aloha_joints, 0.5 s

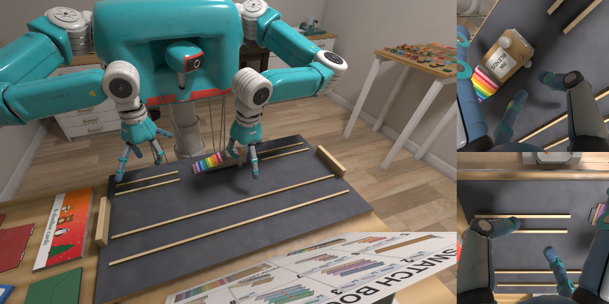R joints 66 46 -64 124 79 -96 44, 345 -143 103, 0 0 -100, 71 71 0, 45, tips 0 -29 123, 96 0 108, 0 29 123, -96 0 108. L joints 64 36 -60 104 -100 100 167, 394 116 84, -12 0 -99, 0 100 0, 23, tips 0 18 123, 86 0 115, 0 -18 123, -86 0 115. Torso joints 480. Base. Camera 825 -70 495, -72 23 -65, 31 95 -1
[1.123, 0.621, -1.042, 1.814, -1.745, 1.749, 2.909, 0.18, 0.000, 0.018, 0.123, 0.086, 0.000, 0.115, 0.000, -0.018, 0.123, -0.086, 0.000, 0.115, 1.158, 0.797, -1.111, 2.164, 1.384, -1.672, 0.759, 0.36, 0.000, -0.029, 0.123, 0.096, 0.000, 0.108, 0.000, 0.029, 0.123, -0.096, 0.000, 0.108, 0.480, 0.000, 0.000, 0.000]

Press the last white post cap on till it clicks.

[1.113, 0.616, -1.053, 1.807, -1.760, 1.736, 2.904, 0.19, 0.000, 0.018, 0.123, 0.097, 0.000, 0.107, 0.000, -0.019, 0.123, -0.097, 0.000, 0.107, 1.157, 0.797, -1.111, 2.164, 1.384, -1.672, 0.759, 0.36, 0.000, -0.030, 0.123, 0.096, 0.000, 0.109, 0.000, 0.030, 0.123, -0.096, 0.000, 0.108, 0.480, 0.000, 0.000, 0.000]
